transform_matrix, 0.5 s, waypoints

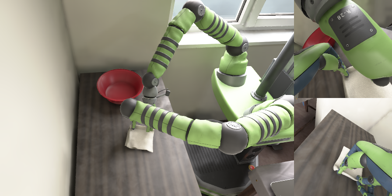R 618 102 839, -1 -8 -100, 18 98 -8, 0, tips 16 29 146, 15 43 144, 6 35 76. L 695 73 839, 1 8 -100, 18 98 8, 0, tips 16 -28 146, 15 -43 144, 6 -35 77. Camera 802 678 1703, -18 -66 -73, -98 18 7
right matrix: -0.983 0.183 -0.011 0.618 0.184 0.980 -0.075 0.102 -0.003 -0.076 -0.997 0.839; gripper: 0.000; thumb: 0.016 0.029 0.146; index: 0.015 0.043 0.144; middle: 0.006 0.035 0.076
left matrix: -0.983 0.182 0.012 0.695 0.183 0.980 0.080 0.073 0.003 0.081 -0.997 0.839; gripper: 0.000; thumb: 0.016 -0.028 0.146; index: 0.015 -0.043 0.144; middle: 0.006 -0.035 0.077

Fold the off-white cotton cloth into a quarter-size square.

right matrix: -0.983 0.182 -0.014 0.615 0.183 0.980 -0.077 0.089 -0.001 -0.078 -0.997 0.831; thumb: 0.016 0.049 0.144; index: 0.018 0.026 0.135; middle: 0.007 0.035 0.072
left matrix: -0.983 0.182 0.013 0.692 0.183 0.980 0.077 0.060 0.001 0.079 -0.997 0.831; thumb: 0.017 -0.049 0.144; index: 0.019 -0.026 0.134; middle: 0.007 -0.035 0.073
